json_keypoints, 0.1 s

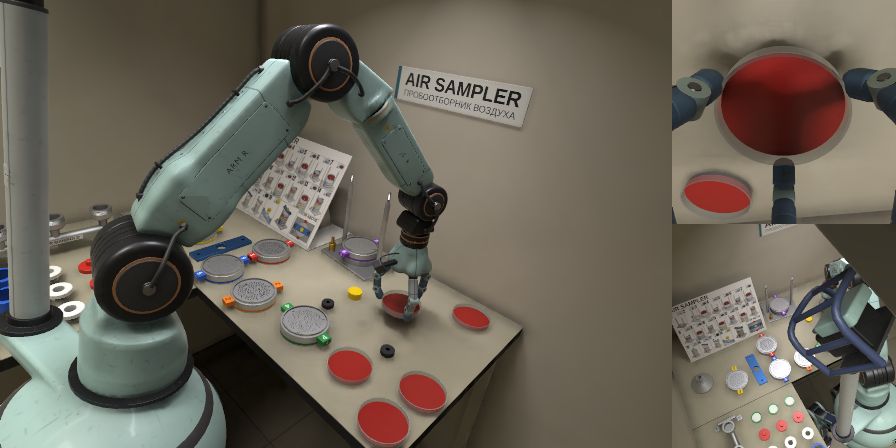R 432 -215 52, 1 -1 -100, 77 63 0, 84, tips 0 -51 147, 43 24 147, -43 25 147. Base. Camera -297 -462 586, 77 47 -43, 56 -82 10
{"arm": {"points": [431.1, -214.4, 172.5, 391.6, -248.3, 52.5, 472.0, -182.6, 52.4], "thumb": [0.0, -50.7, 146.5], "index": [43.4, 24.3, 146.6], "middle": [-42.8, 24.6, 146.6]}, "base": [0.0, 0.0, 0.000]}

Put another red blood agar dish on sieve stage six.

{"arm": {"points": [440.0, -164.2, 179.5, 406.8, -194.0, 59.5, 474.6, -136.5, 59.4], "thumb": [0.0, -38.2, 144.9], "index": [25.8, 14.7, 143.6], "middle": [-24.7, 14.6, 143.7]}, "base": [-0.1, -0.1, 0.000]}
